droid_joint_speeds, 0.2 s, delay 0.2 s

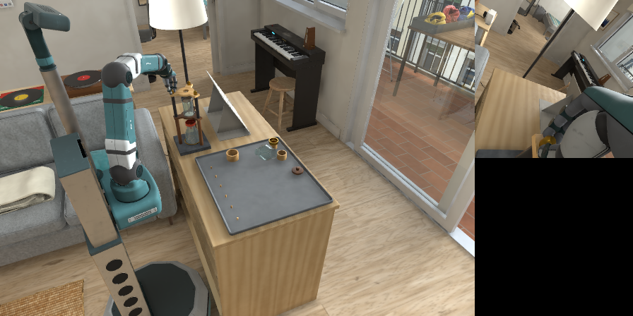R joints -49 12 98 30 3, 423 450 350, 1 6 -100, 68 73 6, 8, tips 14 35 124, 20 58 126, 4 57 125. Torso joints 631. Base. Camera -37 -1041 1094, 38 69 -62, 86 -51 -4

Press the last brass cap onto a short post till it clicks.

[0.00, 0.00, 0.00, 0.00, 0.00, 0.78, 0.001, -0.015, 0.001, 0.005, 0.020, 0.001, 0.000, 0.024, 0.001, 0.000, 0.000, 0.000, 0.00]
